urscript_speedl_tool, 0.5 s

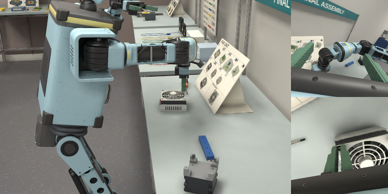R 177 676 1711, 1 100 0, -8 0 -100, 7. L 3 296 1832, 75 7 -66, -65 -14 -75, 110. Base. Camera 756, -1 39 92, 100 2 0

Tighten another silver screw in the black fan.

speedl(in_tool([0.002, 0.000, 0.000, 0.00, -0.01, 2.06]), a=5) # right
rq_move(254) # right
speedl(in_tool([0.000, 0.000, 0.000, 0.00, 0.00, 0.00]), a=5) # left
rq_move(0) # left
set_base([0.000, 0.000, 0.000])
